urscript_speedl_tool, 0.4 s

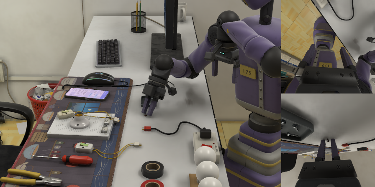R 19 769 1452, -33 85 -41, 78 0 -63, 15. L 261 591 1352, 2 100 1, -68 0 73, 68. Camera 784, 0 43 90, 100 1 0

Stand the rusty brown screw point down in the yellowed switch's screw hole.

speedl(in_tool([-0.003, -0.001, -0.010, -0.01, 0.01, -0.04]), a=5) # right
rq_move(166) # right
speedl(in_tool([0.000, 0.000, 0.000, 0.00, 0.00, 0.00]), a=5) # left
rq_move(0) # left
